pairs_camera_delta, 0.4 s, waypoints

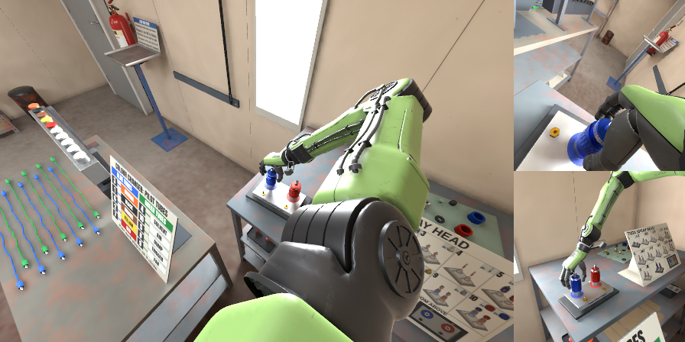R 60 21 831, -1 66 76, -79 -46 40, 57, tips 15 11 124, 24 83 126, 6 83 125, -10 40 66. Base. Head -52 50. Camera 1587, 0 -64 -77

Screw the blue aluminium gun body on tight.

position x=+0 y=-2 z=-3 rotation rx=+5.6 ry=-10.6 rz=-16.8 grip=+1 thumb thumb_x=+0 thumb_y=+0 thumb_z=+0 index index_x=+0 index_y=+0 index_z=+0 middle middle_x=+0 middle_y=+0 middle_z=+0 ring ring_x=+0 ring_y=+0 ring_z=+0 | base forward=+0 left=+0 turn_left=+0.0
